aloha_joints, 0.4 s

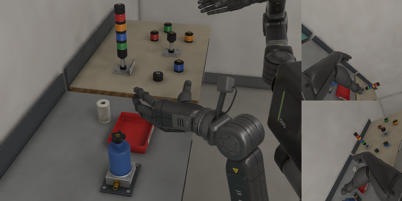R joints 88 113 -7 139 -84 98 -34, 219 -402 1362, 95 21 -24, 14 -95 -27, 96, tips 15 -12 123, 21 106 124, 4 106 125, -13 107 122, -28 104 102. L joints 64 24 -11 114 69 -75 96, 467 64 1343, 1 -100 -6, -100 -1 8, 96, tips 15 12 123, 21 -106 124, 4 -106 125, -13 -107 122, -28 -104 102. Torso joints 310. Camera 600 728 1775, -13 -81 -57, -99 16 -1
[1.114, 0.410, -0.194, 1.984, 1.198, -1.308, 1.676, 1.00, 0.015, 0.012, 0.123, 0.021, -0.106, 0.124, 0.004, -0.106, 0.125, -0.013, -0.107, 0.122, -0.028, -0.104, 0.102, 1.531, 1.973, -0.124, 2.421, -1.461, 1.711, -0.596, 1.00, 0.015, -0.012, 0.123, 0.021, 0.106, 0.124, 0.004, 0.106, 0.125, -0.013, 0.107, 0.122, -0.028, 0.104, 0.102, 0.310]

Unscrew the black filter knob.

[1.112, 0.410, -0.194, 1.985, 1.197, -1.308, 1.676, 1.00, 0.015, 0.012, 0.123, 0.021, -0.106, 0.124, 0.004, -0.106, 0.125, -0.013, -0.107, 0.122, -0.028, -0.104, 0.102, 1.533, 1.930, -0.176, 2.391, -1.402, 1.657, -0.553, 1.00, 0.015, -0.012, 0.123, 0.021, 0.106, 0.124, 0.004, 0.106, 0.125, -0.013, 0.107, 0.122, -0.028, 0.104, 0.102, 0.311]
